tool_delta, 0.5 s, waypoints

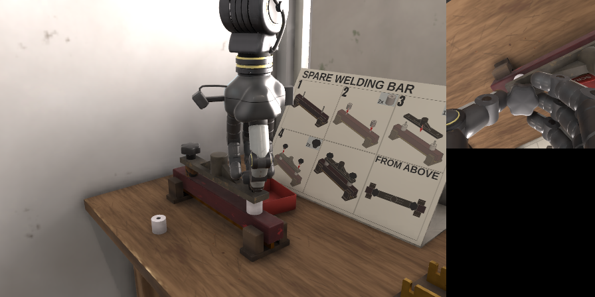R 47 284 674, 0 100 0, -9 0 100, 35, tips 0 -28 175, 30 21 176, 0 30 178, -30 21 176. Camera 426, -1 33 94, 100 3 0

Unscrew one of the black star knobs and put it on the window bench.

R501502500500501382485t500510497i500499500m500489497r500499500
